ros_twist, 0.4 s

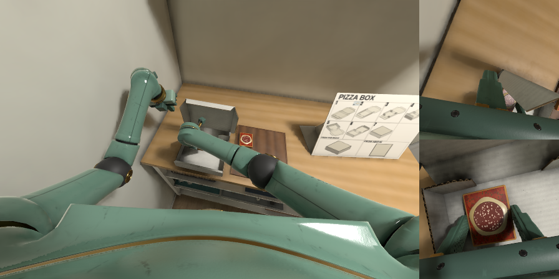R 480 81 899, 41 -7 -91, -18 -98 0, 68. L 562 204 1052, 39 -13 -91, 1 -99 15, 0. Base. Camera 97 4 1513, 55 3 -83, 5 -100 0

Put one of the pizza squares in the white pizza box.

right_twist: {linear: {x: 0.000, y: 0.002, z: 0.002}, angular: {x: 0.00, y: 0.00, z: 0.00}}
right_gripper: {position: 0.083}
left_twist: {linear: {x: 0.000, y: 0.000, z: 0.000}, angular: {x: 0.00, y: 0.00, z: 0.00}}
left_gripper: {position: 0.000}
cmd_vel: {linear: {x: 0.000, y: 0.000}, angular: {z: 0.000}}
